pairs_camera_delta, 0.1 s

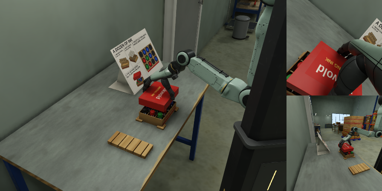R 77 -7 1303, -1 83 56, -88 -27 39, 115, tips 20 -26 141, 27 133 144, 5 132 146, -16 131 143. Base. Camera 842, -1 -83 -56

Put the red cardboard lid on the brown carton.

position x=-2 y=+7 z=-5 rotation rx=-0.1 ry=+0.0 rz=+0.0 thumb thumb_x=-4 thumb_y=+15 thumb_z=+4 index index_x=+0 index_y=-18 index_z=+5 middle middle_x=+0 middle_y=-9 middle_z=+1 ring ring_x=+0 ring_y=-10 ring_z=+3 | base forward=+0 left=+0 turn_left=+0.0
